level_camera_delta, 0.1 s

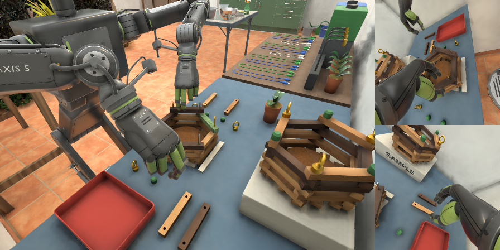R -58 321 272, -1 100 0, 83 1 -55, 34, tips 15 22 125, 24 71 125, 7 71 125, -10 40 66, -21 40 59. L -28 362 582, -1 100 1, 6 0 100, 35, tips 15 -22 125, 24 -72 125, 7 -71 125, -10 -40 66, -22 -39 60. Base. Camera 482, -2 62 78, 100 3 0

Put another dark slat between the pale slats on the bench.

R500500500500500500501t500499500i500500500r500500500l499500500 L500515501500500500489t500493500i500504500m500505500r500500500l500500500 B500500500
